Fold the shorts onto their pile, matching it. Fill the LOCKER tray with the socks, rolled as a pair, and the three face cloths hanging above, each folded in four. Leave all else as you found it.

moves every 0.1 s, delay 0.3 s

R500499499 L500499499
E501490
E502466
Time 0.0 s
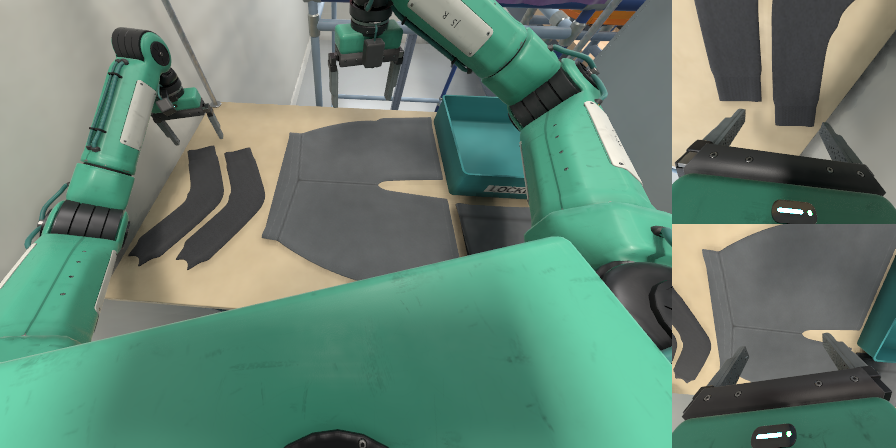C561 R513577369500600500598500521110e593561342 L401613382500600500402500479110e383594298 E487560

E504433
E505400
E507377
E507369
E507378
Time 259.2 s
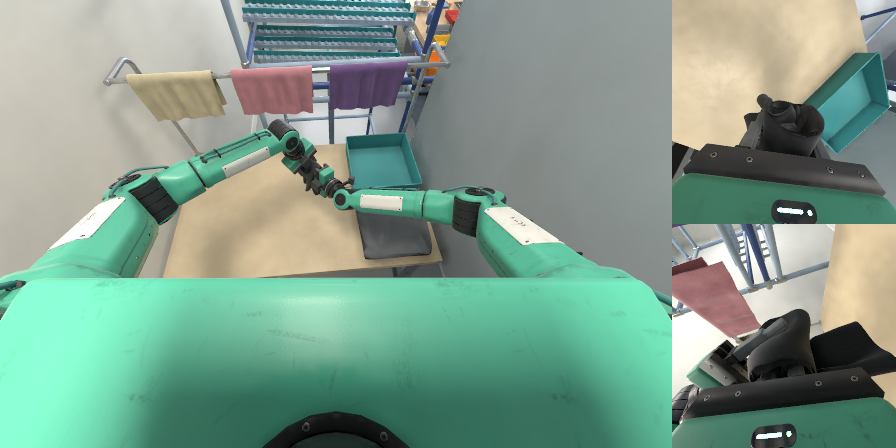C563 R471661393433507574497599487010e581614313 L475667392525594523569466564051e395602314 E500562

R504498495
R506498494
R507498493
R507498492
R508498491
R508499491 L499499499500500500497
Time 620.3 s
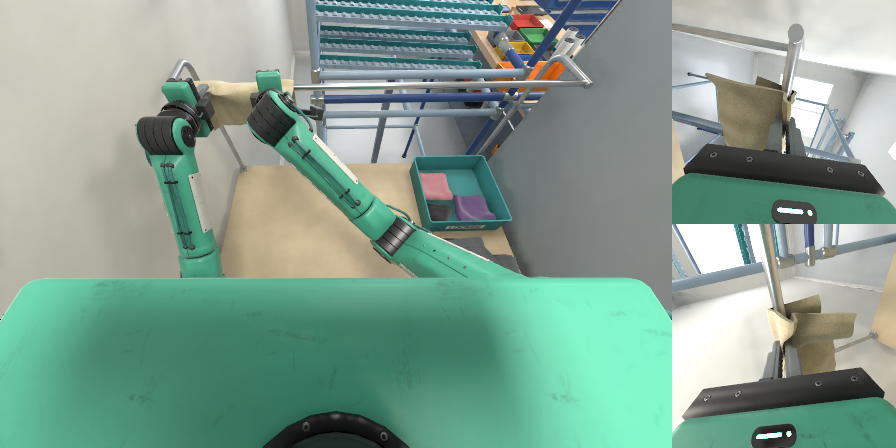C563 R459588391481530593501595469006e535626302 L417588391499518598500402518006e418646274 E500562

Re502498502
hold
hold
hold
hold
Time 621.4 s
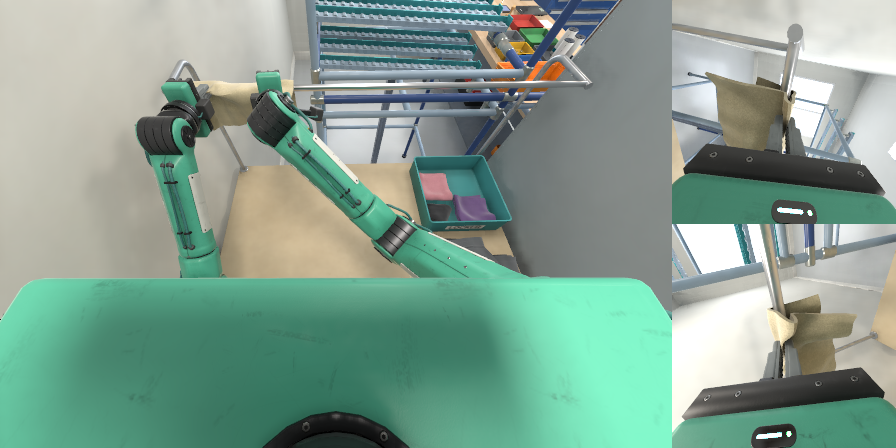C563 R459588391481530593501595469005e535625302 L417588391499518598500402518005e418646274 E500562

R503487488503500500500 L501487487498500500500
R503488488503500500500 L501487487
R503488488503501500500 L502487489498500500500
R503488488 L502487489498500500500
R503490487500500500500e500498502 L503489487498500500500
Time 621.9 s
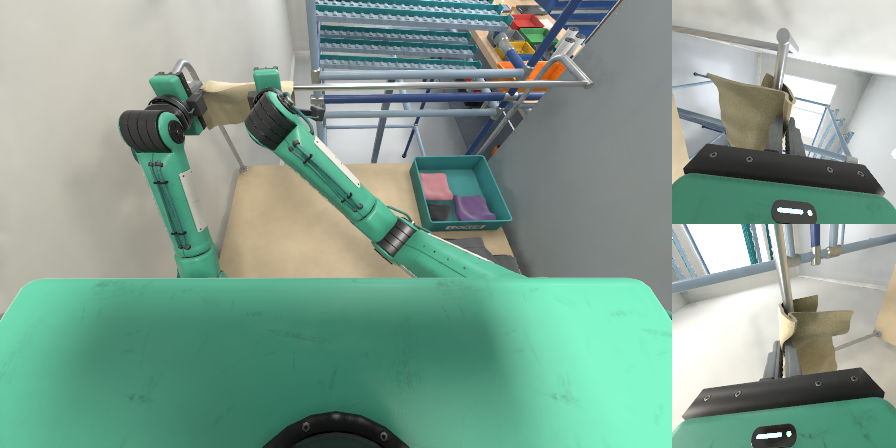C563 R460582386481526595500596473005e535626301 L416583385499522598500402522005e417645276 E500562

R504491486498500500500 L503491485497500500500
R504491485497500500500 L504491485497500500500
R504490485497500500500e501494507 L504491485497500500500e499496508
R504491485497500500500e508490514 L503491485496500500500e500495509
R505492485497500500500e505492510 L504492486496500500500e499495508
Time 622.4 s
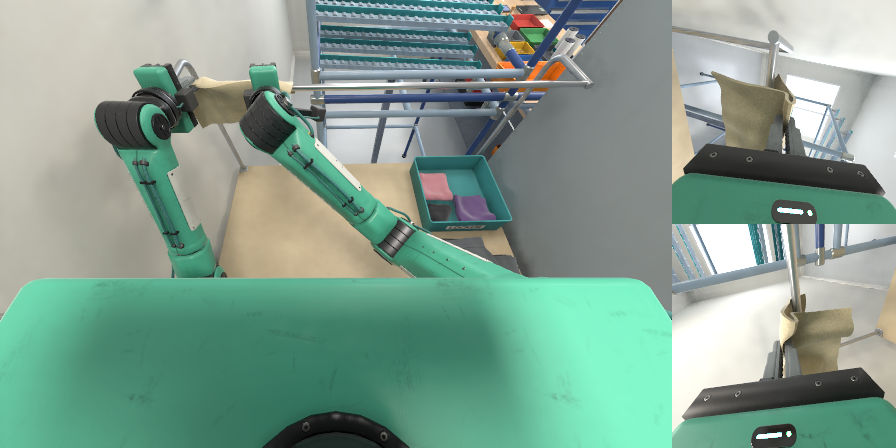C563 R461577379482525595500597474005e535626301 L417577379499526597500403526005e415643279 E500562

R505498485496500500500e500499501 L506499486496500500500e498498503
R505504484496500500500 L506504484496500500500e499501498
R506507484496500500500 L505507483495500500500e500502496
R506507485496500500500 L505507484495500500500e501502497
R504505491497500500500 L505505490
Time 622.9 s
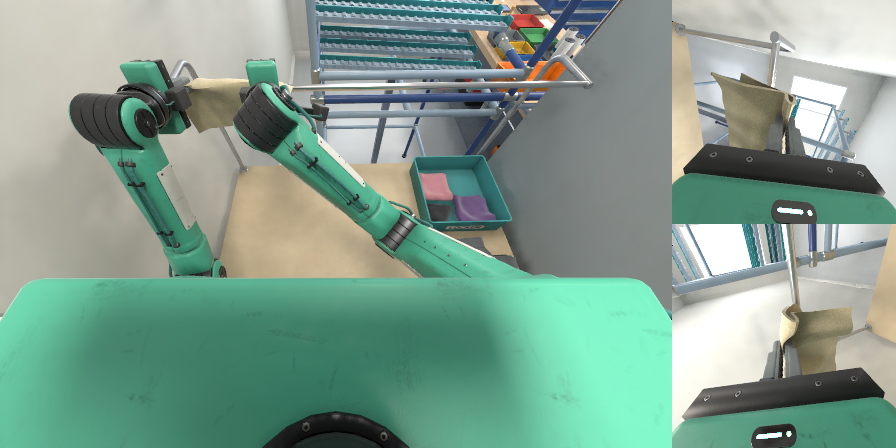C563 R462574372481530593500595469005e535623304 L418574372499531595499405531005e414642282 E500562

R503502497
hold
R501499499
hold
hold
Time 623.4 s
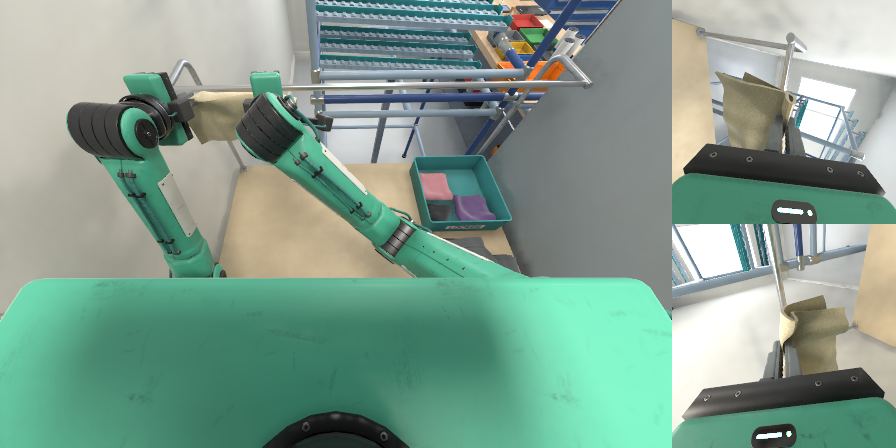C563 R464577367481536591501593463005e535626302 L420577366499537593499407537005e415643280 E500562

hold
R501499498499500500500
hold
hold
R502499499
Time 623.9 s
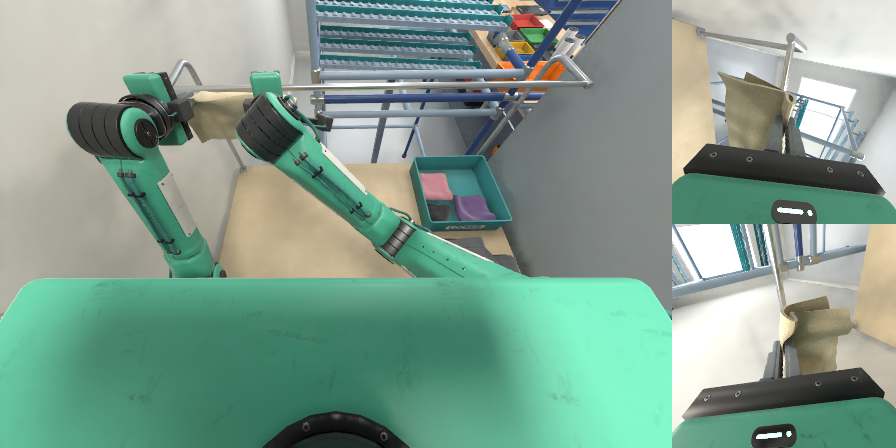C563 R464577366481536591501593463005e535626302 L420577366499537593499407537005e415643280 E500562

hold
hold
hold
hold
hold
